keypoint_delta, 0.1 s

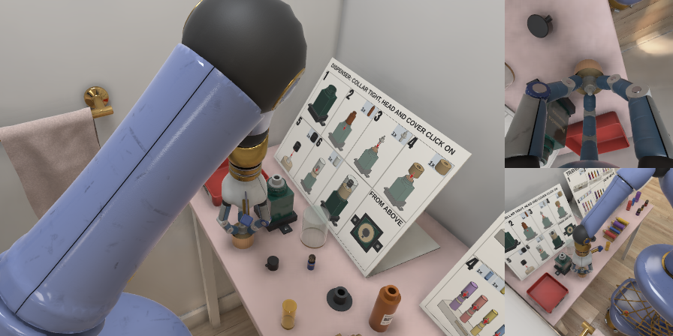R -24 590 522, -5 100 2, -89 -5 45, 21, tips 0 -19 147, 16 11 147, -15 10 146. Base. Camera 641, 0 64 77, 100 1 0

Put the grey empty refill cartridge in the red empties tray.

R500500500518501491482499509t500490500i508504500m490504501 B500500500
